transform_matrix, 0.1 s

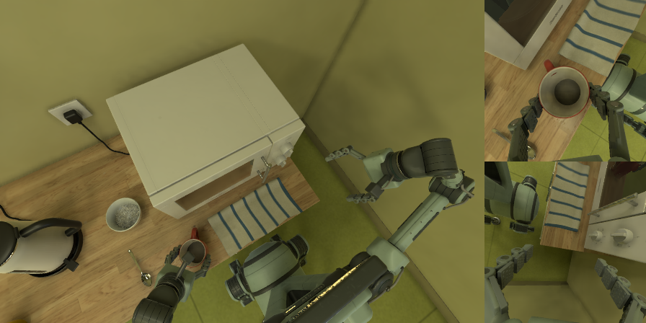R 359 -245 207, 28 29 -91, 96 -1 29, 116. L 392 225 69, 31 -33 -89, -74 -68 0, 80. Camera 348 107 824, 29 -21 -93, -50 -86 4
right matrix: -0.079 0.956 0.284 0.359 0.957 -0.007 0.291 -0.245 0.281 0.295 -0.913 0.207; gripper: 0.116
left matrix: 0.605 -0.736 0.305 0.392 -0.656 -0.677 -0.334 0.225 0.452 0.002 -0.892 0.069; gripper: 0.080

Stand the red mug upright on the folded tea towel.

left matrix: 0.605 -0.735 0.305 0.393 -0.656 -0.678 -0.332 0.225 0.451 0.001 -0.893 0.069; gripper: 0.063
